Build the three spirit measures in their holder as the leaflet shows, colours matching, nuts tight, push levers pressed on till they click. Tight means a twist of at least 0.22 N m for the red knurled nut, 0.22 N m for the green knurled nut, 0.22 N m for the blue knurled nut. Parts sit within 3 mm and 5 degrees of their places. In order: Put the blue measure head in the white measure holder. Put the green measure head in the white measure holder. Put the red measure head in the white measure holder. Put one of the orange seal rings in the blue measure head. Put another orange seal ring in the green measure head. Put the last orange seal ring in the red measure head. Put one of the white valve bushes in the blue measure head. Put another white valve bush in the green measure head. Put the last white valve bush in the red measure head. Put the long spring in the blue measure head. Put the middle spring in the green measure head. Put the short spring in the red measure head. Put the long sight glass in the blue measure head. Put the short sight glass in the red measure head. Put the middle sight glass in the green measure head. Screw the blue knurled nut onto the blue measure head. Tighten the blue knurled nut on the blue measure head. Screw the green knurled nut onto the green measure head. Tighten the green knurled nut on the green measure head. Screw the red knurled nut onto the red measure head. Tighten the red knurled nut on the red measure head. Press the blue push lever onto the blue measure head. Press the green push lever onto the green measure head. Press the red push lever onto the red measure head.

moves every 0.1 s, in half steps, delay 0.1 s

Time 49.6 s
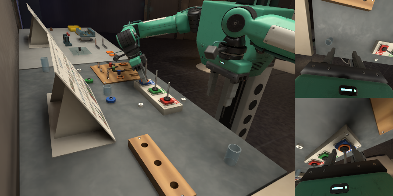C529 R503604484545589499503500600050e480565578 L555571382500600500453500588057e634532336

R502432499
R502412499
R503404501e484454489
R504400502
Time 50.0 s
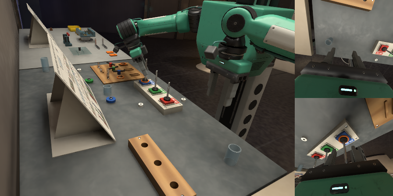C529 R503591484545589499503500600050e478560576 L555571382500600500453500588057e634532336

R501408506
R494420510
R480450521500506500500
R467488531500518500510
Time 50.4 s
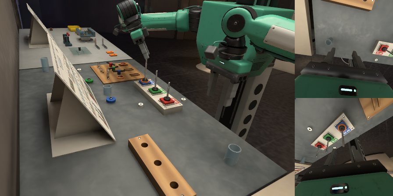C529 R503571485545589499503500600050e475550574 L555571382500600500453500588057e634532336

R455532541499542498500
R446564546499566498500
R441578546500580500500
R440578545501584502500
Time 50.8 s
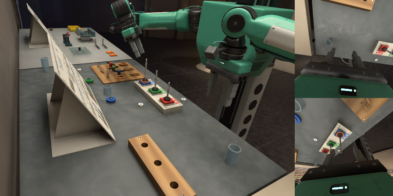C529 R494576492544589486532500595060e481551590 L555571382500600500453500588057e634532336

R438576544501584502500e561494592
R435578548498580501500e562486584
R437576551498556501500
R443572550500532500500
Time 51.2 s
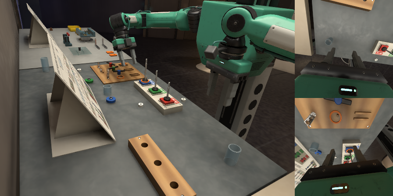C529 R480593502527589464580500560060e494551610 L555571382500600500453500588057e634532336

R459554536501514502500
R477534523
R492514510
R499502503
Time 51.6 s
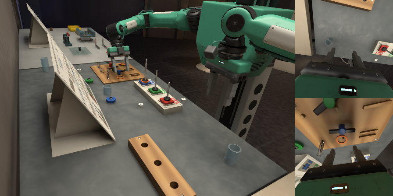C529 R471605510522589460588500547060e499551615 L555571382500600500453500588057e634533336

hold
hold
hold
R500512500
R498526501
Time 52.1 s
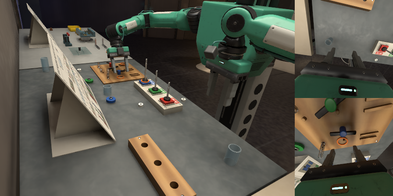C529 R470606510521589460588500547060e499551616 L555571382500600500453500588057e634533336

R498532501
R501526502
R501516502
hold
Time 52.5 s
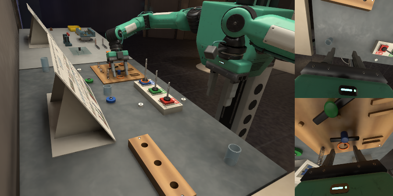C529 R470611510521589460588500547060e499553615 L555571382500600500453500588057e634533336

hold
R503498501500500500487
hold
hold
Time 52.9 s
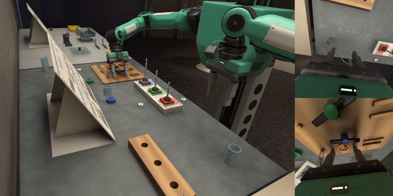C529 R470612510521589460588500547057e499553615 L555571382500600500453500588057e634533336

hold
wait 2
R500498500500500500460
R500498500500500500460
R502498499500500500460
